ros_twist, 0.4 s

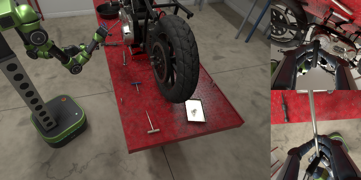R 577 -173 968, 13 23 -97, -48 -84 -26, 0, tips 0 -4 144, 12 3 146, -12 2 146. L 523 -153 961, 87 -49 -1, 47 83 -31, 10, tips 0 13 144, 12 -13 146, -12 -13 146. Base. Camera -165 -1317 1906, 47 46 -76, 72 -70 2

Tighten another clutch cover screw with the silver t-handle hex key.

right_twist: {linear: {x: 0.000, y: 0.000, z: 0.000}, angular: {x: 0.00, y: 0.00, z: 0.00}}
right_gripper: {position: 0.000}
right_thumb: {thumb_x: 0.000, thumb_y: 0.000, thumb_z: 0.000}
right_index: {index_x: 0.000, index_y: 0.000, index_z: 0.000}
right_middle: {middle_x: 0.000, middle_y: 0.000, middle_z: 0.000}
left_twist: {linear: {x: 0.004, y: 0.005, z: 0.000}, angular: {x: 0.38, y: -0.21, z: 0.00}}
left_gripper: {position: 0.000}
left_thumb: {thumb_x: 0.000, thumb_y: 0.000, thumb_z: 0.000}
left_index: {index_x: 0.000, index_y: 0.000, index_z: 0.000}
left_middle: {middle_x: 0.000, middle_y: 0.000, middle_z: 0.000}
cmd_vel: {linear: {x: 0.000, y: 0.000}, angular: {z: 0.000}}
